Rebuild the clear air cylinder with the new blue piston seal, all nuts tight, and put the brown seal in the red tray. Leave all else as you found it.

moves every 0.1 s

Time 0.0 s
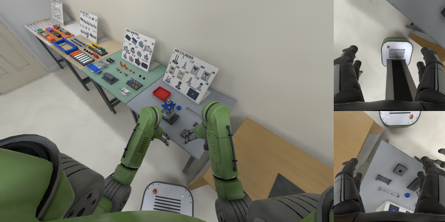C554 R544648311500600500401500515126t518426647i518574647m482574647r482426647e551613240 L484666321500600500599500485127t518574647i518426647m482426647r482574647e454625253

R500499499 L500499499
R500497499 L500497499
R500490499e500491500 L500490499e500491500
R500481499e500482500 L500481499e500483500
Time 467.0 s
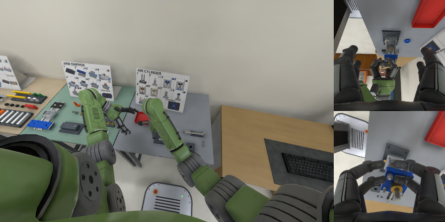C554 R486670335500600500487500599015t518484631i518515631m482516631r482485631e527630273 L447657345564576490515500599127t518574647i518426647m482426647r482574647e440612282

hold
hold
hold
Rt500506500i500495500m500495500r500505500
hold
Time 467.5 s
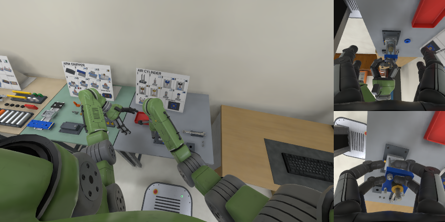C554 R486670335499600500489500599013t518485631i518515631m482515631r482485631e527631273 L447657345564576490515500599127t518574647i518426647m482426647r482574647e440612282

Rt500505500i500495500m500494500r500505500
Rt500504500i500495500m500494500r500505500
Rt500503500i500495500m500500499r500501499
Rt500503500i500495500m500500499
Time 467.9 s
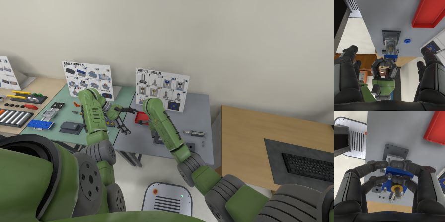C554 R486669335499600500489499599002t518491631i518509631m482512632r482488632e527630274 L447657345564576490515500599127t518574647i518426647m482426647r482574647e440612282

Rt500504500i500496500r500500499
Rt500502498i500495497m500492497r500507497
hold
Rt500502497i500495496m500491497r500508497
Ri500495497
Rt500503498i500495497m500491496r500509496
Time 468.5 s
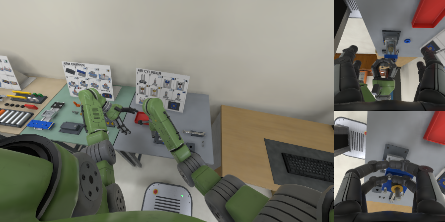C554 R486669335499600500489499599000t518493630i518506630m482512632r482488631e527630274 L447657345564576490515500599127t518574647i518426647m482426647r482574647e440612282

R502500497500489500500t500504498i500494497m500490495r500510495
R503500494500471500500i500493496m500489494r500511494
R504500492500457500500t500505498m500488494r500512494
R505500492500452500500t500505497i500492495m500487493r500513493
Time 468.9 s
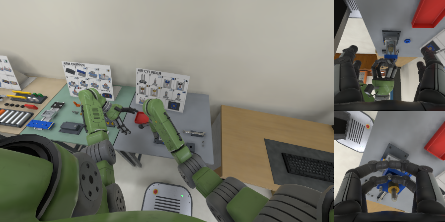C554 R486669333499600500456499590000t518494630i518505630m482512632r482488631e528631272 L448657345564576490515500599127t518574647i518426647m482426647r482574647e440612282

R506500493500451500500i500491495
R507500494500451500500t500506496i500490494m500486492r500514492
R506500495500462499500m500485491r500515492
R504500497500481499500t500507495i500489493m500484490r500515491
